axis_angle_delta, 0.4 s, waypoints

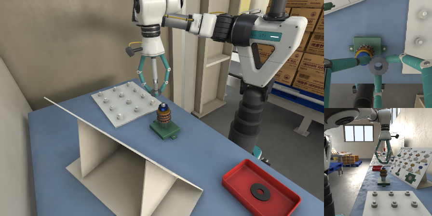R 506 -209 168, 0 -1 -100, -63 -77 0, 33, tips 0 -22 198, 20 12 199, -20 12 199. Base. Camera 886 230 490, -56 -60 -57, -71 71 -6

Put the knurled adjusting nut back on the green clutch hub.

position: 0.1 3.8 -1.4; rotation: 0.20 -0.01 0.98 2.6; gripper: 1.8; thumb: 0.0 1.8 -0.6; index: -2.3 -1.4 -1.0; middle: 2.4 -1.5 -1.0
base: 0.0 0.0 0.0
